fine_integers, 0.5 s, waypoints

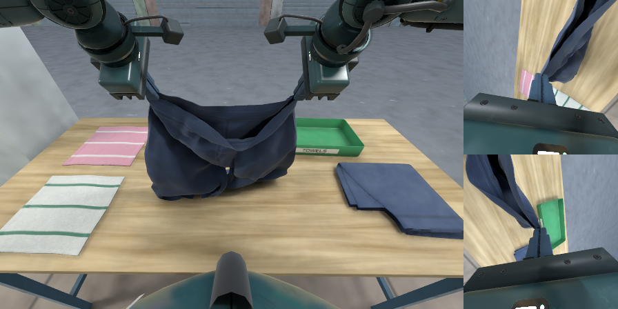R 483 -143 1182, 59 0 -80, 80 -1 59, 2. L 487 166 1181, 60 0 -80, -80 0 -60, 2. Base. Head 0 42. Camera 113 0 1344, 74 0 -67, 0 -100 0
48329,-14323,118157,18632,18521,6162,187,48724,16587,118121,-18506,18535,-6119,221,0,0,0,-13,7339

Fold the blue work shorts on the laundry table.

50776,-14438,126039,17584,17497,7431,328,51077,16715,125930,-17441,17470,-7426,0,-7,-3,-1,-13,7347
